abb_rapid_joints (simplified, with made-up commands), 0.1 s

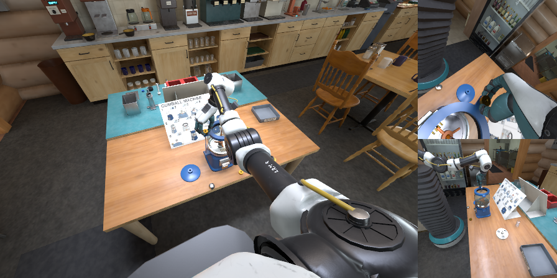R joints 55 13 50 46 -112 -93, 564 -251 290, 0 0 -100, -14 99 0, 18, tips 17 30 124, 24 62 125, 6 63 125, -10 43 55, -22 42 51. Torso joints 458. Base. Head -25 48. Camera 63 -38 839, 61 -28 -74, -42 -91 0
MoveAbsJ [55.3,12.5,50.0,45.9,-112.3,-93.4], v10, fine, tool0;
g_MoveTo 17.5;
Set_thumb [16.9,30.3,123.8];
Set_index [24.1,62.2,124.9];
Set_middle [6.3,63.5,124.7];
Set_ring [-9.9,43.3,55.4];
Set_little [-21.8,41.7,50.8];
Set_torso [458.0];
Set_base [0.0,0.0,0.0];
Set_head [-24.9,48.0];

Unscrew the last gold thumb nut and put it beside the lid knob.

MoveAbsJ [55.4,12.4,49.7,45.9,-112.0,-93.0], v20, fine, tool0;
g_MoveTo 2.8;
Set_thumb [14.9,43.3,120.8];
Set_index [23.1,57.2,123.9];
Set_middle [6.3,57.5,122.7];
Set_ring [-10.3,42.8,55.6];
Set_little [-21.4,41.7,50.8];
Set_base [0.1,-0.1,0.0];
Set_head [-24.8,48.1];
